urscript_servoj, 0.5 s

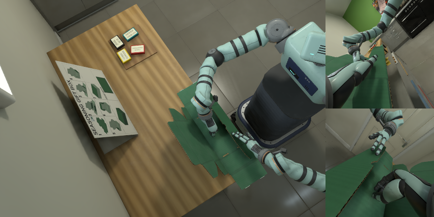R joints 80 33 -38 76 115 -96 -6, 591 -27 895, 0 0 -100, 10 100 0, 4, tips 13 32 104, 18 48 105, 3 48 105. L joints 59 68 -39 114 117 -59 -11, 494 124 891, 8 -26 -96, -25 93 -27, 24, tips 47 -87 62, 22 -118 85, 4 -129 85. Torso joints 151. Base. Camera 869 200 2190, -10 -33 -94, -86 51 -9
servoj([1.3925, 0.5774, -0.6629, 1.3218, 1.9998, -1.6793, -0.1071]) # right
rq_move(244) # right
set_thumb([0.013, 0.032, 0.104]) # right
set_index([0.018, 0.048, 0.105]) # right
set_middle([0.003, 0.048, 0.105]) # right
servoj([1.0313, 1.1854, -0.6752, 1.9943, 2.0421, -1.0222, -0.1958]) # left
rq_move(180) # left
set_thumb([0.047, -0.087, 0.062]) # left
set_index([0.022, -0.118, 0.085]) # left
set_middle([0.004, -0.129, 0.085]) # left
set_torso([0.151])
set_base([0.000, 0.000, 0.0000])

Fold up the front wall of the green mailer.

servoj([1.3715, 0.5722, -0.6649, 1.3198, 1.9839, -1.6681, -0.1239]) # right
rq_move(221) # right
set_thumb([0.015, 0.026, 0.105]) # right
set_index([0.018, 0.050, 0.106]) # right
servoj([0.9299, 1.2405, -0.6173, 2.1177, 1.9918, -0.9038, -0.1756]) # left
rq_move(187) # left
set_thumb([0.046, -0.087, 0.062]) # left
set_index([0.023, -0.120, 0.082]) # left
set_middle([-0.002, -0.126, 0.088]) # left
set_torso([0.150])
set_base([0.000, 0.000, 0.0003])
